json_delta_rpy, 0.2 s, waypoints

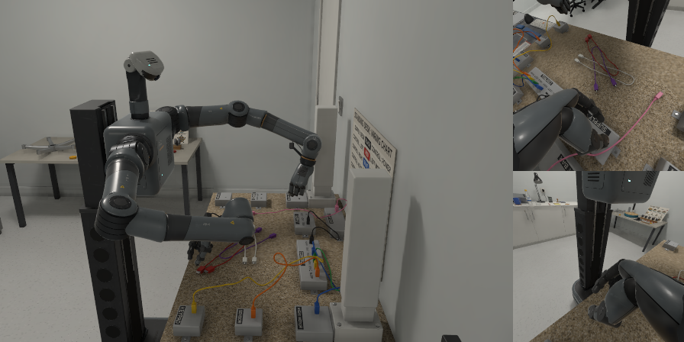R 275 -307 132, -38 -30 -87, -51 86 -8, 11, tips 17 27 123, 25 66 125, 6 44 75, -13 40 66. L 616 193 150, -1 48 -88, 41 80 43, 11, tips 16 -27 124, 25 -65 125, 6 -44 75, -13 -40 67. Base. Camera 498 -1399 808, -3 94 -34, 100 3 0

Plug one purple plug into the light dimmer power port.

{"right": {"position": {"x": 18.5, "y": 54.5, "z": 2.0}, "rotation": {"roll": -2.4, "pitch": 1.7, "yaw": 1.4}, "thumb": {"thumb_x": 0.1, "thumb_y": 0.1, "thumb_z": 0.0}, "index": {"index_x": -0.1, "index_y": 0.0, "index_z": 0.0}, "middle": {"middle_x": 0.0, "middle_y": 0.0, "middle_z": 0.1}, "ring": {"ring_x": -0.2, "ring_y": 0.2, "ring_z": -0.5}}, "left": {"position": {"x": -24.7, "y": -10.7, "z": -5.0}, "rotation": {"roll": 4.8, "pitch": 6.6, "yaw": -13.4}, "thumb": {"thumb_x": 0.1, "thumb_y": 0.0, "thumb_z": 0.0}, "index": {"index_x": 0.1, "index_y": 0.1, "index_z": 0.0}, "middle": {"middle_x": 0.0, "middle_y": 0.6, "middle_z": -0.1}, "ring": {"ring_x": -0.1, "ring_y": -0.1, "ring_z": -0.5}}, "base": {"forward": 0.1, "left": 0.0, "turn_left": 0.1}}
